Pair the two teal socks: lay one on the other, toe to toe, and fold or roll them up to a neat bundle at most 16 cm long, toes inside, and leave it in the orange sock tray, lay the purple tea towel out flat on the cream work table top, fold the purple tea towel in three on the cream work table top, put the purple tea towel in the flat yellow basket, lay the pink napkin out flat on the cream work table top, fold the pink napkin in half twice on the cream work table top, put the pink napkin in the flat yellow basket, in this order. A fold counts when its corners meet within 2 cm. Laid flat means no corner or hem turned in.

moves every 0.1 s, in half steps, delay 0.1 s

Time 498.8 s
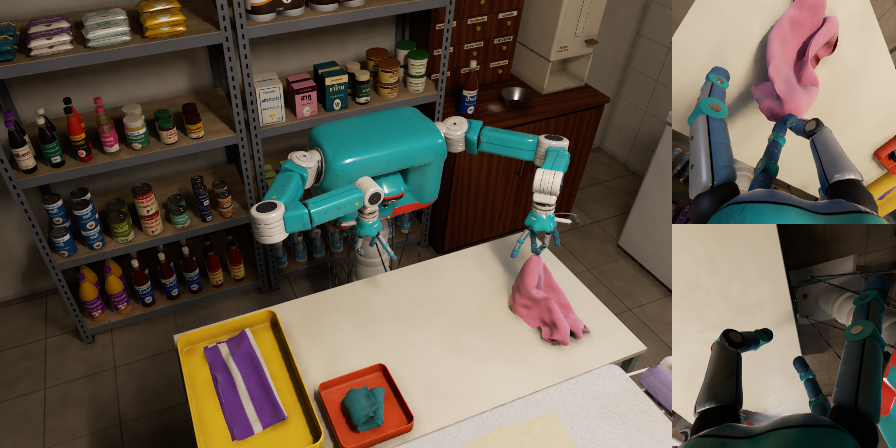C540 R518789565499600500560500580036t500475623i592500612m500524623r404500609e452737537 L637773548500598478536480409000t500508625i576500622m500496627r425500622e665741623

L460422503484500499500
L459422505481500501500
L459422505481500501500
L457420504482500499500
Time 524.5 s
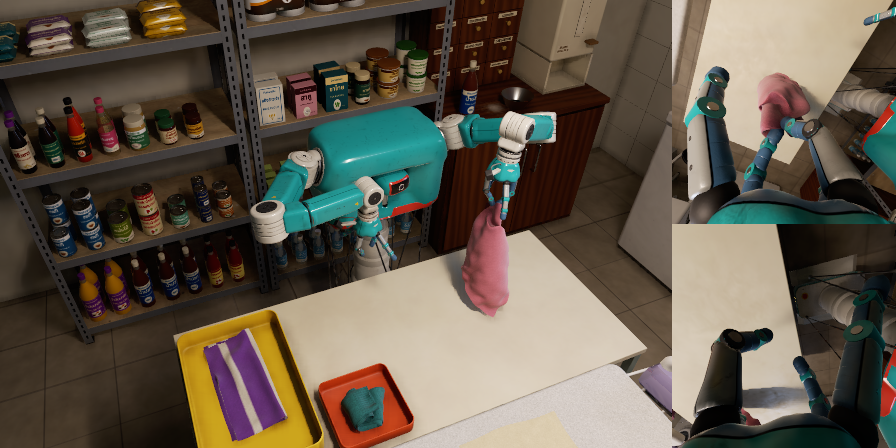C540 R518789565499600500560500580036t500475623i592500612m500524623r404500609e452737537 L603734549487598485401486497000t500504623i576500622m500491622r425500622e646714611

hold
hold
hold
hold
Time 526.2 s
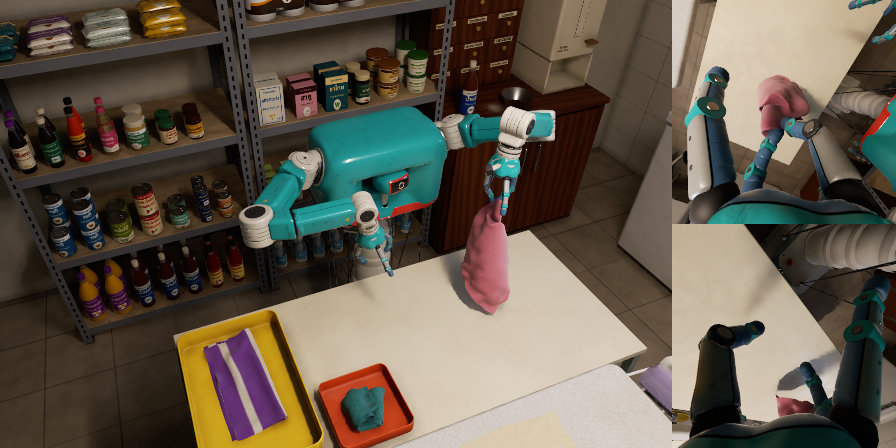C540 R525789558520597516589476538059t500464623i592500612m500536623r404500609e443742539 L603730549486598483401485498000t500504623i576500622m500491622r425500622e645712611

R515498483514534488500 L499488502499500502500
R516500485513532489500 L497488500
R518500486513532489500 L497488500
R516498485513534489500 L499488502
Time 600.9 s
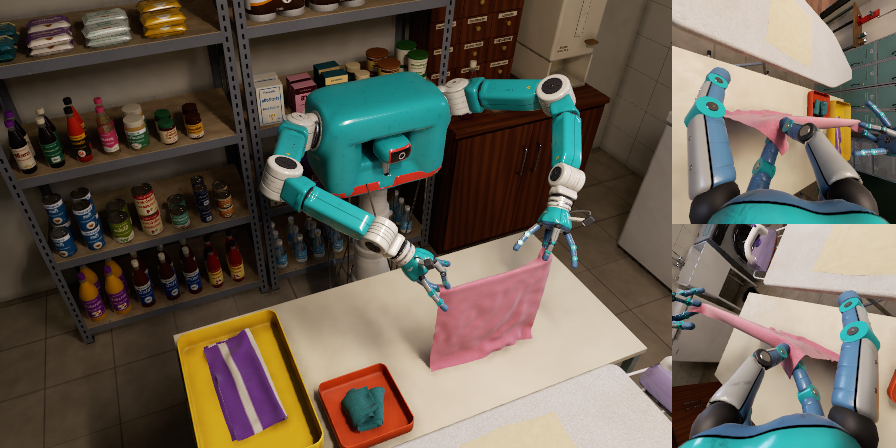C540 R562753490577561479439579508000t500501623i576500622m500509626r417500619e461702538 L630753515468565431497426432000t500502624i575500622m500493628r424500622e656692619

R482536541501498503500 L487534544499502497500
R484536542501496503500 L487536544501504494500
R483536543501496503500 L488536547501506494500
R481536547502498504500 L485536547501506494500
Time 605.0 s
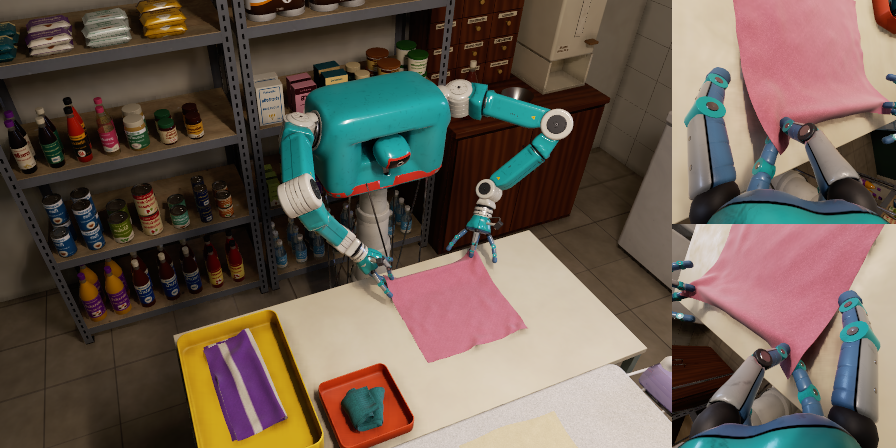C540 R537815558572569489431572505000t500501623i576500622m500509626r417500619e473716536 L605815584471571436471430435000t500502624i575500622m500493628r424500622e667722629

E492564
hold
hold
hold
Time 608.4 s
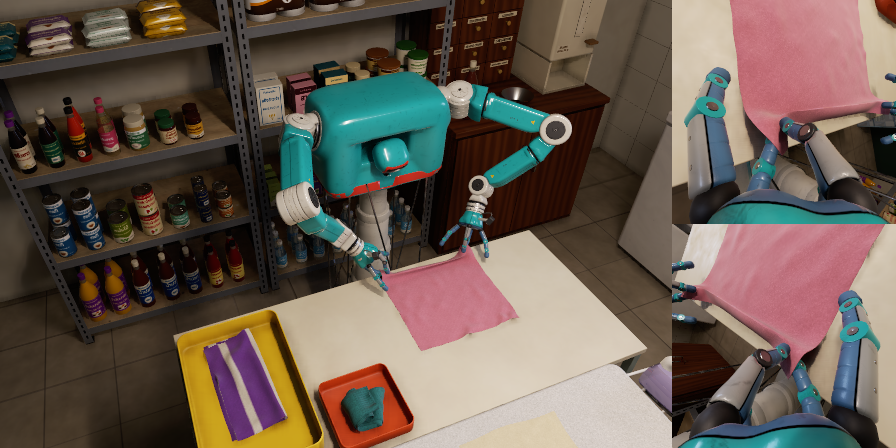C540 R534817567572569489431572505000t500501623i576500622m500509626r417500619e471722537 L601818591471571436471430435000t500502624i575500622m500493628r424500622e668729633

R503508495 L504510496
R502508496 L504506497
R500506500 L501502498
L500500500
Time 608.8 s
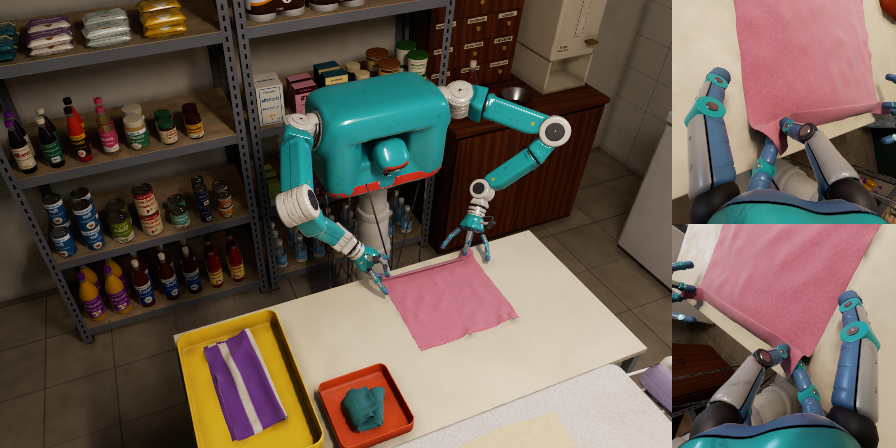C540 R535820566572569489431572505000t500501623i576500622m500509626r417500619e471724537 L602820591471571436471430435000t500502624i575500622m500493628r424500622e668730633

R500498500
hold
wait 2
R497496505 L500496504
R495496511 L497496510
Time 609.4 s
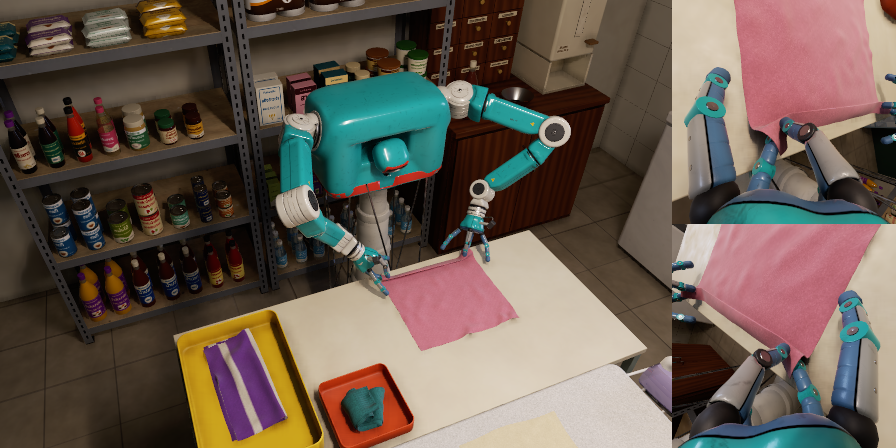C540 R535820565572569489431572505000t500501623i576500622m500509626r417500619e471724537 L602820591471571436471430435000t500502624i575500622m500493628r424500622e668730633

R493496514 L496498513
R493494514 L495498515
R492496512 L495496515
R493496510 L496496512
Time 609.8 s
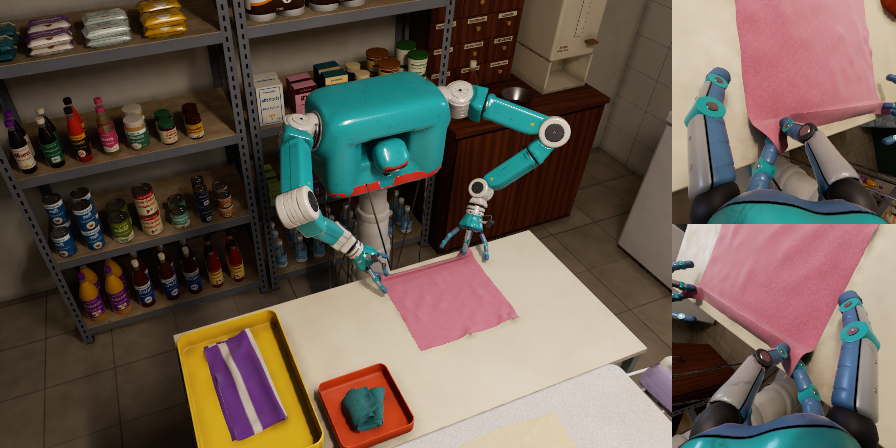C540 R534820568572569489431572505000t500501623i576500622m500509626r417500619e471725537 L601820593471571436471430435000t500502624i575500622m500493628r424500622e668731633

Re490506502 L498496508
hold
hold
hold
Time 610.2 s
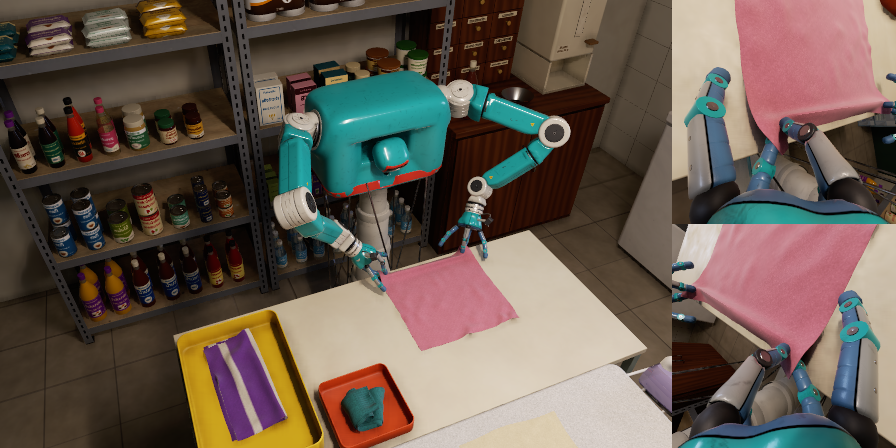C540 R533820569572569489431572505000t500501623i576500622m500509626r417500619e470726537 L601820594471571436471430435000t500502624i575500622m500493628r424500622e668731634

hold
Rt500508495m500482489r497500498 Lt500490494i501500500m500519490
R499494502t500501497i507500496m500489492r496500497 L500494500t500497496i507500497m500511493r493500496
R499492502t500491500i513500493m500499496r491500493 L502492501t500507498i515500492m500499495r488500493
R499490502t500485500i519500488m500505497r487500489 L501492503t500512499i515500491m500491497r483500489
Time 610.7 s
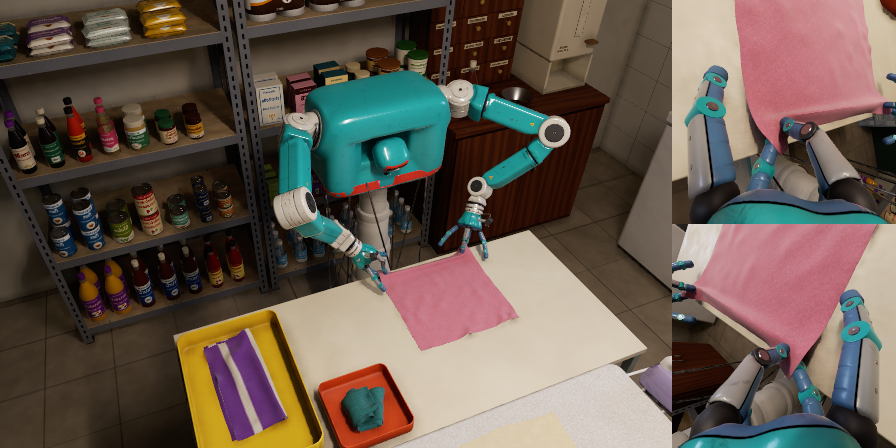C540 R533819569572569489431572505000t500499623i579500620m500509625r416500618e470726537 L601820594471571436471430435000t500503623i579500620m500494627r421500620e668731634

Rt500486500i514500489m500506498r487500489 Lt500512500i513500491m500491496r485500489
R496494503 L500494504i509500493
R489496504t500497500i503500497 L504496511t500502500m500496499
R480498504t500500501i503500497e469508500 L507498517m500499501
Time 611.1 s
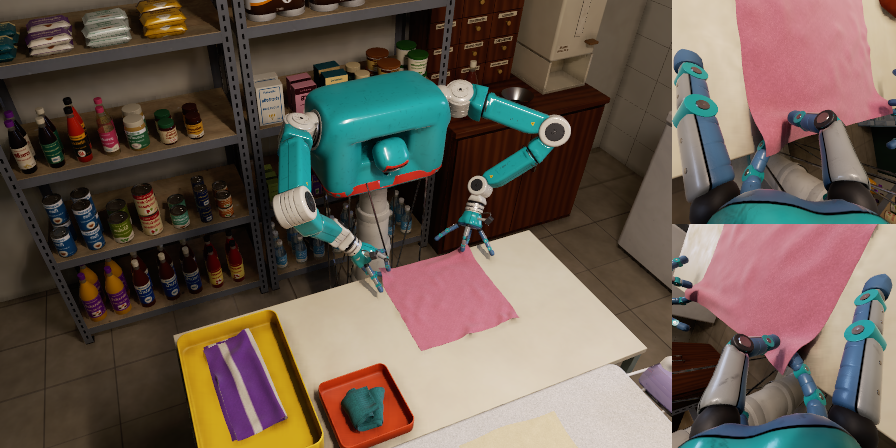C540 R533818569571569489431572505016t500484623i593500612m500514622r407500612e469725537 L601819595471571436471430435016t500515623i595500610m500486622r405500609e668731634

R473498505r497500497e453514501 L508498524m500500501e512504530
R469498505t500501500i505500495r497500497 L510498529e515506546
R468496506e453510506 L514498531
R471494510i503500497e445510507 L514496529
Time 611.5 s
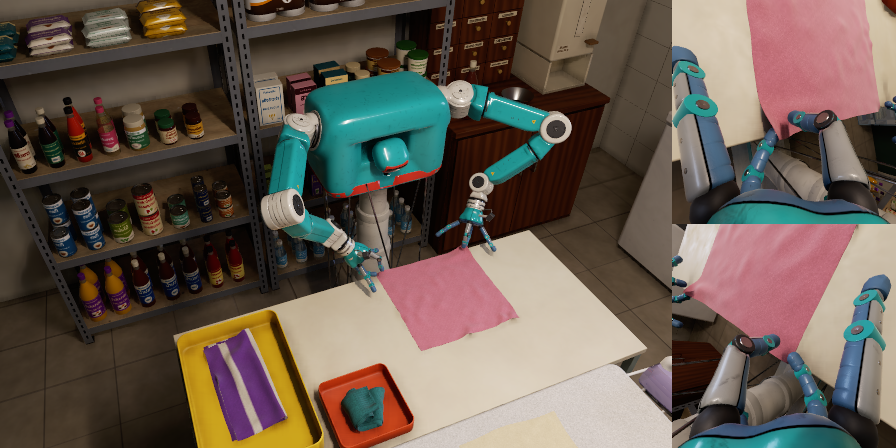C540 R526819570571569489431572504016t500485623i593500611m500515623r407500611e459727537 L604820601471571436471430435016t500515623i596500609m500485623r404500608e671731643

R469490509i503500497 L513492529
R469484509 L513484529
R471480513e458494508 L514480529
R473476514e450494511 L513476529e511480546
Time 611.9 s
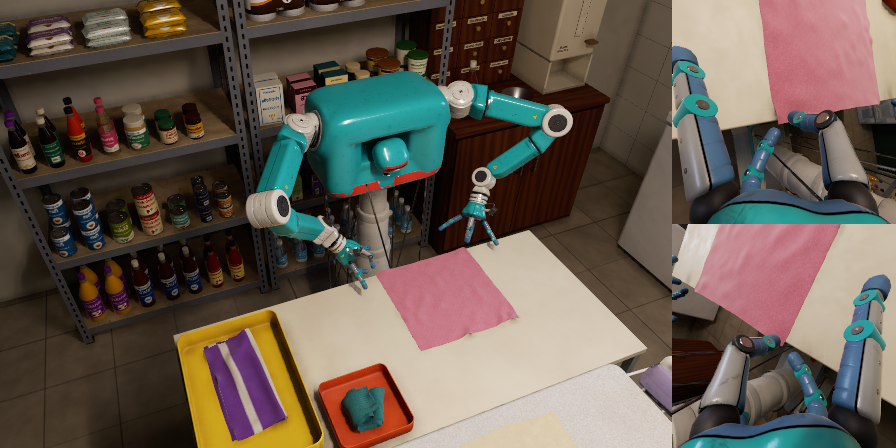C540 R520817572572569489431572504016t500485623i592500612m500515623r407500611e452727539 L607818606471571436471430435016t500515623i596500609m500485623r404500608e673729648

R478480509 L507480521
R486486506 L505486516e506492534
R494490504
L503496504
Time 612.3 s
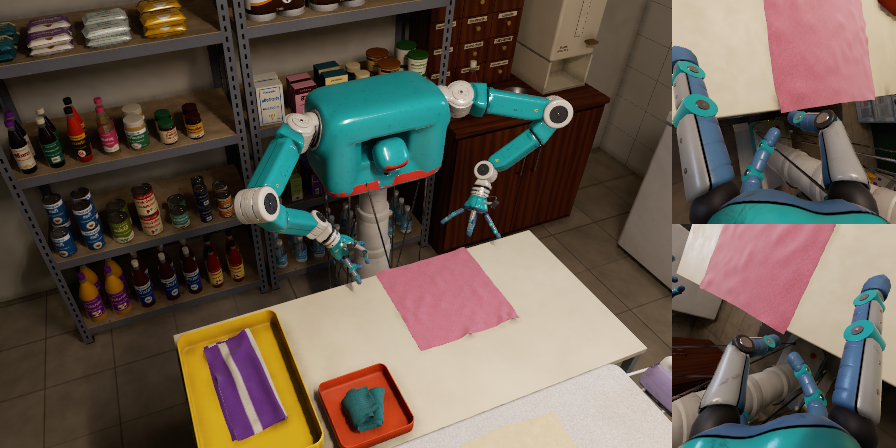C540 R516813574571569489431572505016t500485623i592500612m500515623r407500611e444726540 L608815610471571436471430435016t500515623i596500609m500485623r404500608e675726657

L500496500
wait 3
R500498500
hold
R500498500
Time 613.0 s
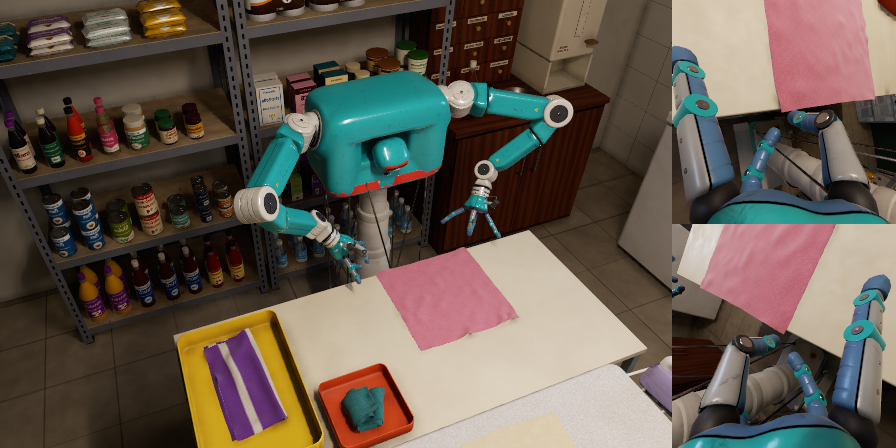C540 R516814574571569489431572505016t500485623i592500612m500515623r407500611e444726540 L608815610471571436471430435016t500515623i596500609m500485623r404500608e675726657

hold
hold
R504476487t500495500m500505500
R511454472t500487500m500513500
R517436461t500479500i505500495m500521500
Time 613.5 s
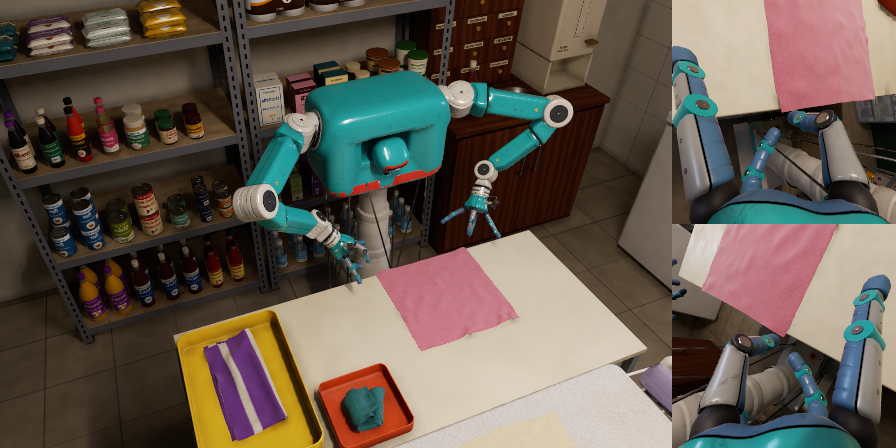C540 R517811571572569489431572504021t500483623i592500612m500517623r407500611e444724540 L608815610471571436471430435016t500515623i596500609m500485623r404500608e675726657

R519428456t500475500m500526501
R521424452t500474500i503500497m500528501
R521426452t500474500i503500497m500528500
R519438458t500474499m500528499
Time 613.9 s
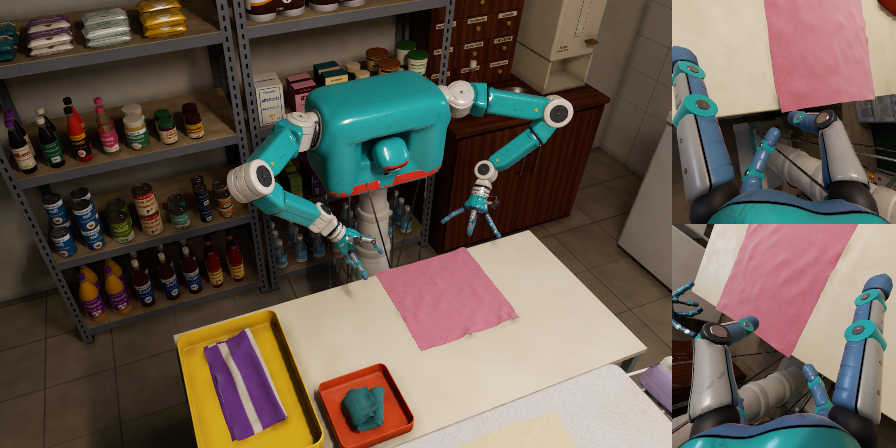C540 R522794560572569489431572505089t500448624i593500612m500551624r407500611e442702542 L608815610471571436471430435016t500515623i596500609m500485623r404500608e675726657

R514452467t500481500m500522499
R508472484
Rt500495500
hold
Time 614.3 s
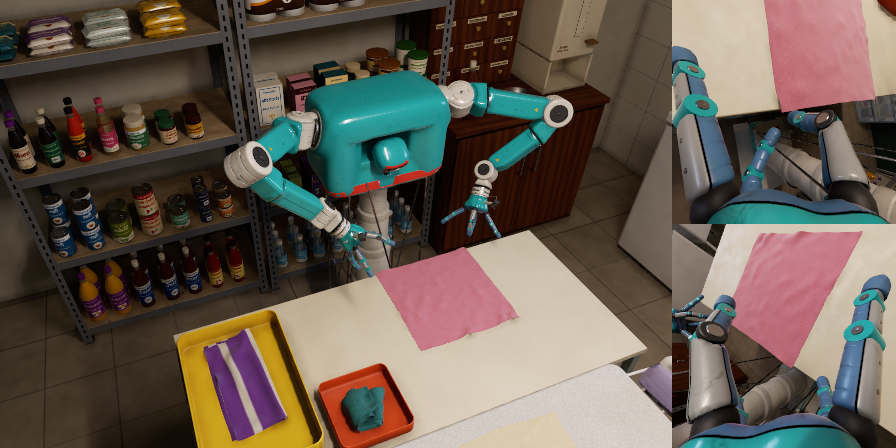C540 R524788556571569489431572505126t500428624i592500612m500573623r407500611e442696543 L608815610471571436471430435016t500515623i596500609m500485623r404500608e675726657

hold
hold
R504496502498496499500
R512498504494486499500
R524500510487472498500
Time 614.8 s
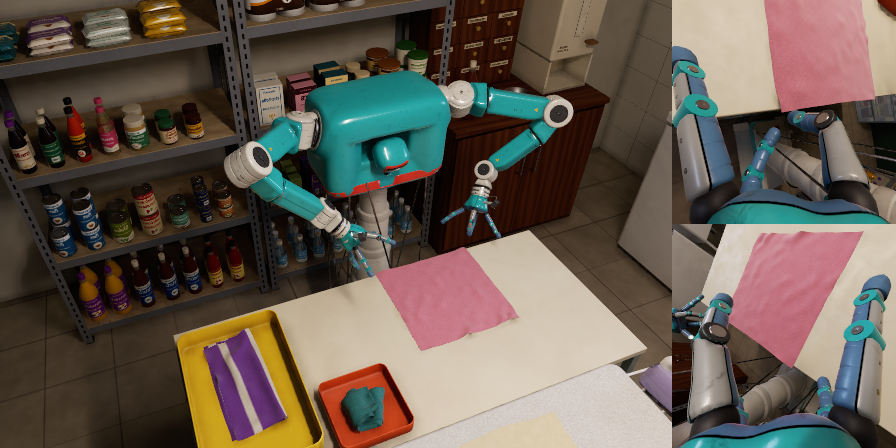C540 R524788556572569490431572502126t500427623i592500612m500573623r407500611e443696543 L608815610471571436471430435016t500515623i596500609m500485623r404500608e675726657

R538502514481456497500
R548502519473442496500
R555504525467430495500e538520486
R559508529459420493500
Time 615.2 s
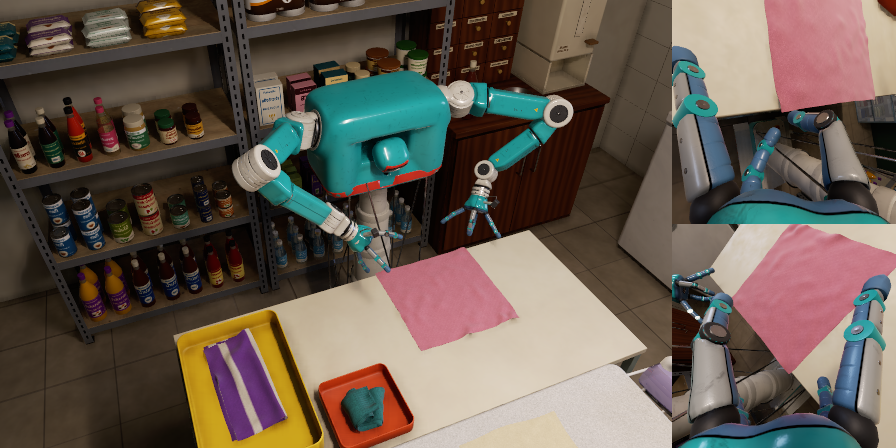C540 R532789559574567503436572472126t500427623i592500612m500573623r407500611e448697541 L608815610471571436471430435016t500515623i596500609m500485623r404500608e675726657

R560512532453410490500
R563514531447402490500
R562518528444396488500e562542488
R561522521440394486500
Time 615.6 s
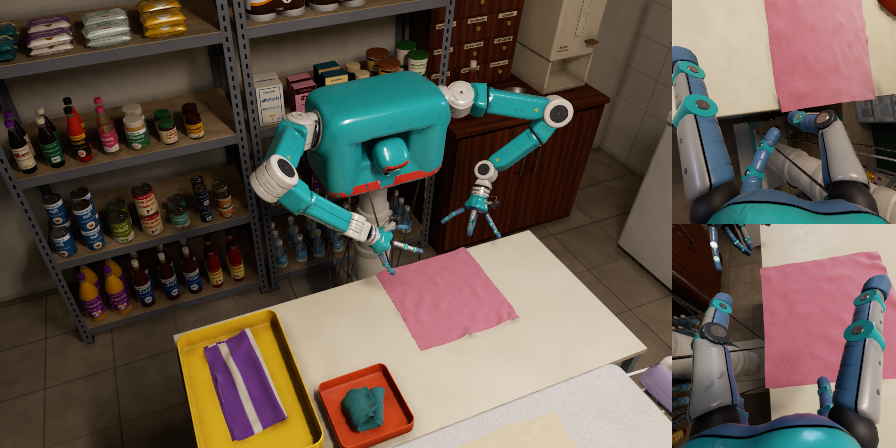C540 R545792566567568528478555419126t500427623i592500612m500573623r407500611e460704538 L608815610471571436471430435016t500515623i596500609m500485623r404500608e675726657

R561522512436394484500
R562522502436394484500e571552501 Le500502500
R563520491437398487500e568556507
R562518479438404490500e570554512
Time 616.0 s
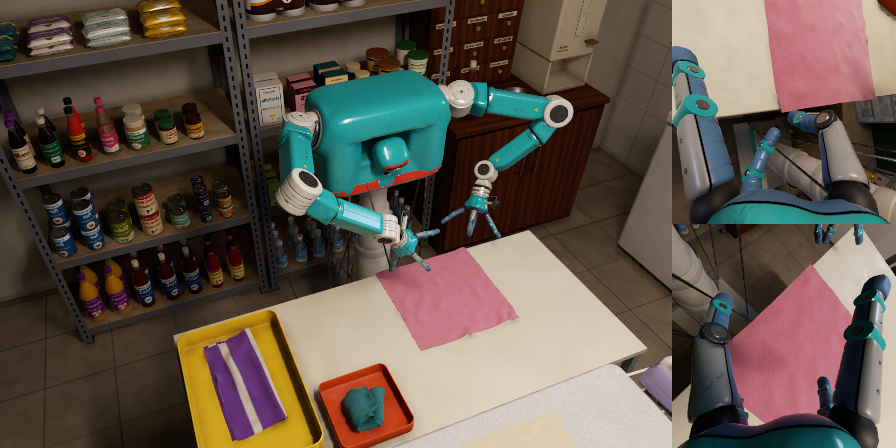C540 R558797569546579540554511416126t500427623i592500612m500573623r407500611e475714537 L608815610471571436471430435016t500515623i596500609m500485623r404500608e675726657

R562512470441412493500e570548517
R555508465445420498500e564550520
R548500461452430503500e557546524
R538498463458440508500e554542527
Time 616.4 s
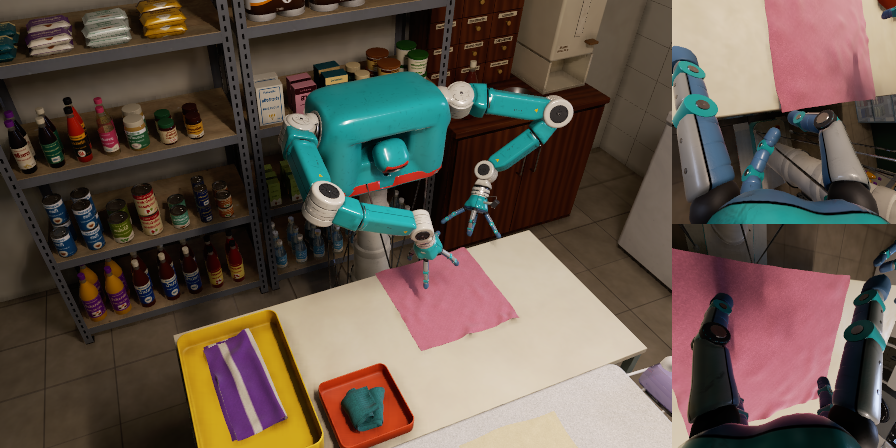C540 R571802562527592527594481471126t500427623i592500612m500573623r407500611e489726540 L609815610471571436471430435016t500515623i596500609m500485623r404500608e675726657

R530496466465448512500e548538528
R521496470471456513500e542534528
R512496475478464514500e535530524
R505496480484472514500e530526521
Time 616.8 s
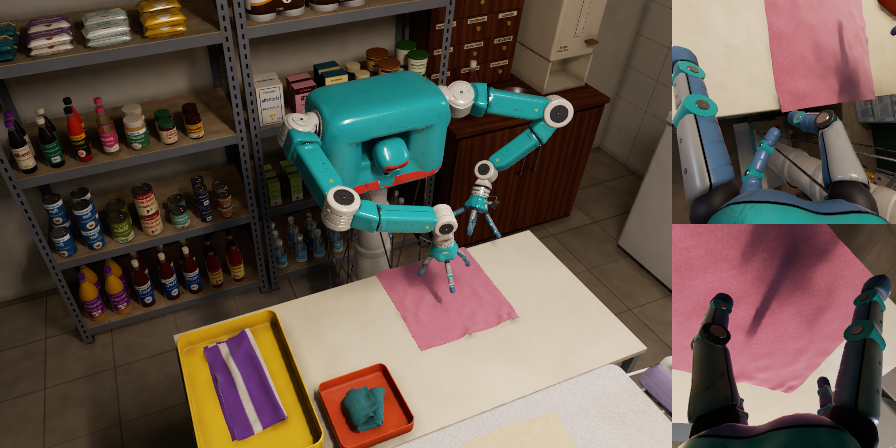C540 R577802554512599510598487515126t500427623i592500612m500573623r407500611e500735546 L609815610471571436471430435016t500515623i596500609m500485623r404500608e675726657

R500496487488478514500e522520518
R500494491490484511500e517512515
R498496495495490506500
hold
